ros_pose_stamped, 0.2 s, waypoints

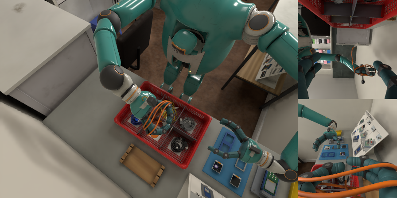R 555 145 1137, -1 86 -50, 100 1 0, 6, tips 0 -13 129, 12 7 129, -12 13 132. L 440 317 1018, 1 -100 -8, 100 1 1, 110, tips 0 64 146, 12 -63 147, -12 -63 147. Base. Camera 707 174 1620, -37 -26 -89, -56 83 -1
right_pose: {position: {x: 0.5553, y: 0.1449, z: 1.1375}, orientation: {x: -0.609, y: -0.617, z: -0.351, w: 0.355}}
right_gripper: {position: 0.0057}
right_thumb: {thumb_x: 0.0000, thumb_y: -0.0127, thumb_z: 0.1294}
right_index: {index_x: 0.0115, index_y: 0.0071, index_z: 0.1293}
right_middle: {middle_x: -0.0115, middle_y: 0.0130, middle_z: 0.1317}
left_pose: {position: {x: 0.4398, y: 0.3174, z: 1.0183}, orientation: {x: 0.520, y: 0.520, z: -0.475, w: 0.483}}
left_gripper: {position: 0.1098}
left_thumb: {thumb_x: 0.0000, thumb_y: 0.0640, thumb_z: 0.1457}
left_index: {index_x: 0.0115, index_y: -0.0629, index_z: 0.1465}
left_middle: {middle_x: -0.0115, middle_y: -0.0628, middle_z: 0.1466}
base: {forward: 0.0000, left: 0.0000, turn_left: 0.000}

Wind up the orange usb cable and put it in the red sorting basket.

right_pose: {position: {x: 0.5549, y: 0.1434, z: 1.1383}, orientation: {x: -0.611, y: -0.615, z: -0.352, w: 0.352}}
right_gripper: {position: 0.0000}
right_thumb: {thumb_x: 0.0000, thumb_y: -0.0085, thumb_z: 0.1269}
right_index: {index_x: 0.0115, index_y: 0.0074, index_z: 0.1295}
right_middle: {middle_x: -0.0115, middle_y: 0.0069, middle_z: 0.1285}
left_pose: {position: {x: 0.4387, y: 0.3254, z: 1.0177}, orientation: {x: 0.520, y: 0.520, z: -0.476, w: 0.483}}
left_gripper: {position: 0.1097}
left_thumb: {thumb_x: 0.0000, thumb_y: 0.0636, thumb_z: 0.1455}
left_index: {index_x: 0.0115, index_y: -0.0633, index_z: 0.1464}
left_middle: {middle_x: -0.0115, middle_y: -0.0631, middle_z: 0.1465}
base: {forward: 0.0000, left: -0.0001, turn_left: 0.000}
